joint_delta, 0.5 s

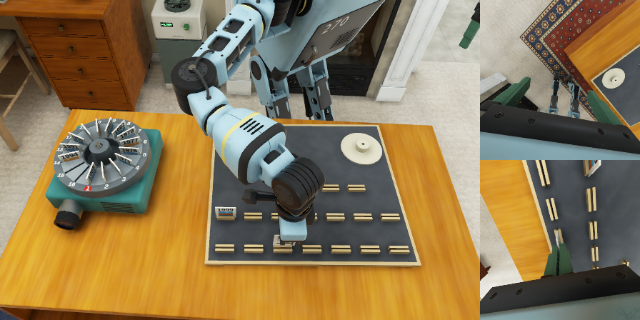R joints 96 69 -74 80 -96 89 -46, 503 -526 85, 0 0 -100, -83 56 0, 2. L joints 124 37 -75 113 108 -106 80, 407 145 284, 0 0 -100, 0 -100 0, 110. Torso joints 439. Base. Camera 736 -804 818, -50 34 -80, 56 83 0

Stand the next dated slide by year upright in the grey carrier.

R557551539537519594460498 B500500500
